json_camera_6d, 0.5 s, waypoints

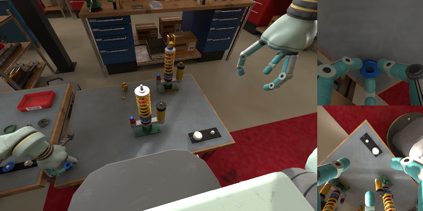R 292 -88 379, 0 64 77, -84 42 -35, 73, tips 0 -44 146, 39 22 146, -38 22 146. L -405 263 580, 0 64 77, 100 -4 4, 29, tips 0 22 146, 20 -11 146, -20 -11 146. Base. Head -13 50. Camera 1366, 0 -64 -77
{"right": {"position": [0.292, -0.088, 0.379], "rotation": [0.548, 0.641, -0.538, -0.837, 0.420, -0.352], "gripper": 0.073, "thumb": [0.000, -0.044, 0.146], "index": [0.039, 0.022, 0.146], "middle": [-0.038, 0.022, 0.146]}, "left": {"position": [-0.405, 0.263, 0.580], "rotation": [-0.058, -0.766, 0.640, 0.998, -0.042, 0.040], "gripper": 0.029, "thumb": [0.000, 0.022, 0.146], "index": [0.020, -0.011, 0.146], "middle": [-0.020, -0.011, 0.146]}, "base": [0.000, 0.000, 0.000], "head": [-0.231, 0.872]}

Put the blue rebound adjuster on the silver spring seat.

{"right": {"position": [0.292, -0.088, 0.379], "rotation": [0.548, 0.641, -0.537, -0.837, 0.420, -0.352], "gripper": 0.073, "thumb": [0.000, -0.045, 0.146], "index": [0.039, 0.022, 0.146], "middle": [-0.038, 0.022, 0.146]}, "left": {"position": [-0.313, 0.124, 0.488], "rotation": [-0.057, -0.766, 0.640, 0.998, -0.042, 0.039], "gripper": 0.014, "thumb": [0.000, 0.016, 0.143], "index": [0.011, -0.006, 0.142], "middle": [-0.010, -0.007, 0.143]}, "base": [0.000, 0.000, 0.000], "head": [-0.231, 0.872]}
